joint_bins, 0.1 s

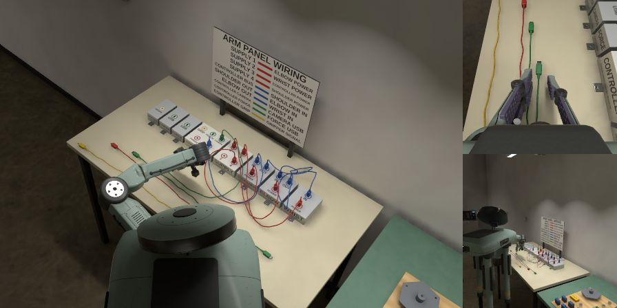R joints -53 110 89 113 -70 -95 -107, 779 78 74, 43 47 -77, 74 -68 0, 28. Torso joints 604. Base. Camera -515 -28 1586, 66 -7 -74, -4 -100 6

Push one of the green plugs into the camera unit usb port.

126 130 124 125 126 129 135 60 128 128 128 128
